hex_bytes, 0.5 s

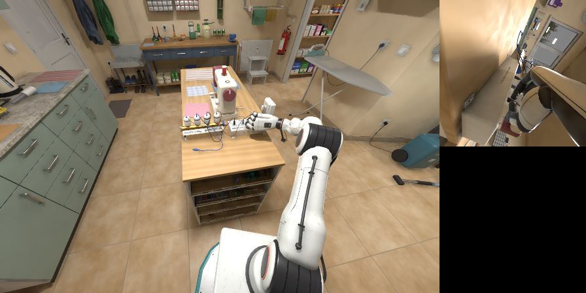R 212 606 814, -35 25 90, -94 -3 -35, 0, tips 24 52 154, 26 79 156, 9 64 89, -14 61 80, -31 59 72. Camera 686, 0 74 68, 100 0 0

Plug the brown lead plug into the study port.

84E7FC820800800800FFF800800800800800800800800800800800800800800800
